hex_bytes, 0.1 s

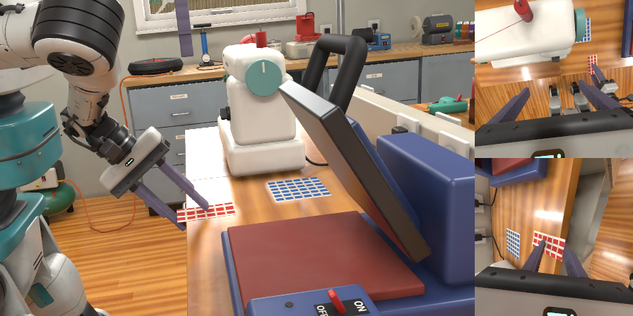R -116 345 795, 61 79 7, -78 62 -9, 46. L -115 60 1027, 0 100 0, 11 0 -99, 128. Camera 348, -3 29 96, 100 9 0

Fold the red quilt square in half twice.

8018077C28007F7806C43800800800800800800000
